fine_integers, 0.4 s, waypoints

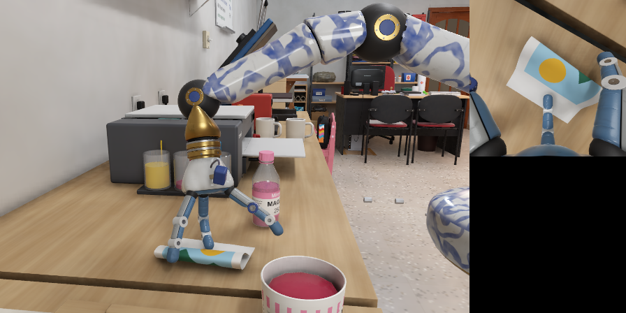R 378 502 21, -30 10 -95, 72 67 -16, 138, tips 0 -112 126, 76 44 144, -27 16 144. Camera -129 839 320, 78 -59 -23, -60 -80 0
37850,50153,2123,-11590,-25708,478,13802,0,-11183,12646,7582,4399,14444,-2715,1605,14390

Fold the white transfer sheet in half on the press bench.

38194,50037,2332,-10619,-23506,844,14210,0,-11179,12649,7586,4422,14440,-3749,2131,14652
